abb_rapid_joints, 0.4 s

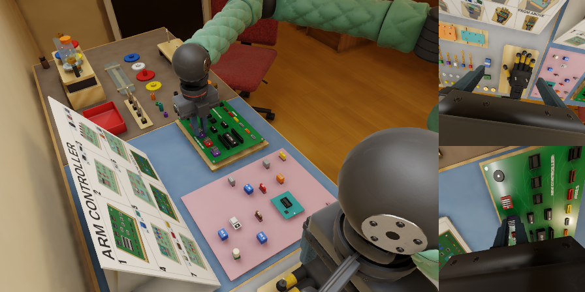R joints 92 63 -86 105 92 -94 129, 753 -408 40, 0 0 -100, -100 -4 0, 14. L joints 104 37 -83 93 -78 105 -122, 806 147 232, 0 0 -100, 0 -100 0, 110. Torso joints 454. Camera 975 213 628, -29 -65 -71, -89 46 -6
T_ROB_R: MoveAbsJ [92.1,63.3,-86.5,104.7,91.7,-94.5,129.5], vmax, fine, tool0;
T_ROB_R: g_MoveTo 13.5;
T_ROB_L: MoveAbsJ [104.0,36.9,-82.9,92.7,-78.1,104.6,-122.0], vmax, fine, tool0;
T_ROB_L: g_MoveTo 110.0;
Set_torso [454.4];

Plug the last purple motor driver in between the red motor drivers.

T_ROB_R: MoveAbsJ [92.0,63.3,-86.5,104.9,91.8,-94.4,129.5], vmax, fine, tool0;
T_ROB_R: g_MoveTo 28.5;
T_ROB_L: MoveAbsJ [104.1,36.9,-82.9,92.7,-78.0,104.6,-122.0], vmax, fine, tool0;
